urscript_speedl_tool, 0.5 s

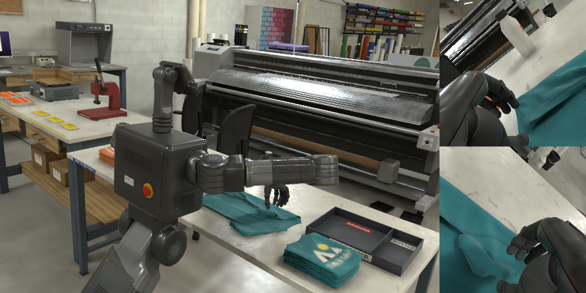R 256 706 1438, 0 100 0, 68 0 74, 37, tips 15 21 124, 21 73 125, 4 73 125, -13 73 122, -27 75 109. L 36 721 1650, 23 94 25, -63 34 -70, 35, tips 15 -22 124, 21 -72 125, 4 -72 125, -13 -72 121, -28 -75 110. Base. Camera 778, 2 31 95, 100 -6 0

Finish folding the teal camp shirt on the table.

speedl(in_tool([0.015, -0.045, -0.016, 0.00, 0.00, 0.00]), a=5) # right
rq_move(156) # right
set_thumb([0.000, 0.000, 0.000]) # right
set_index([0.000, 0.000, 0.000]) # right
set_middle([0.000, 0.000, 0.000]) # right
set_ring([0.000, 0.000, 0.000]) # right
set_little([0.000, 0.000, 0.000]) # right
speedl(in_tool([-0.010, -0.007, -0.030, -0.42, 0.00, 0.00]), a=5) # left
rq_move(160) # left
set_thumb([0.000, 0.000, 0.000]) # left
set_index([0.000, 0.000, 0.000]) # left
set_middle([0.000, 0.000, 0.000]) # left
set_ring([0.000, 0.000, 0.000]) # left
set_little([0.000, 0.000, 0.000]) # left
set_base([0.000, 0.000, 0.000])
